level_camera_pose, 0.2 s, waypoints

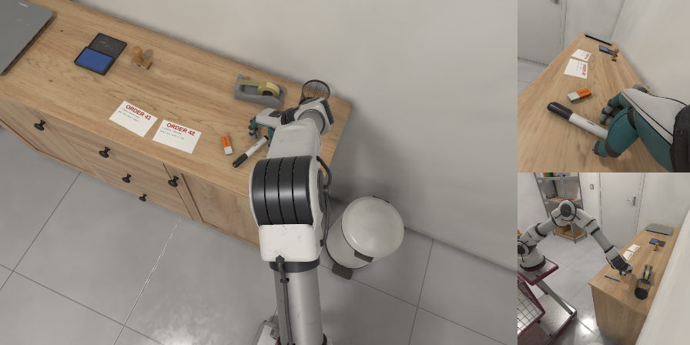R 35 930 495, -15 98 -15, -72 0 70, 38, tips 15 21 124, 24 73 125, 6 74 125, -10 40 66. Camera 947, 2 92 39, 100 -3 0
R509733374485598485428500570038t500500500i500500500m500500500r500500500

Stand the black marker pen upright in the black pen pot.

R509732374485598485428500570031t500503500i500495500m500496500r500499499
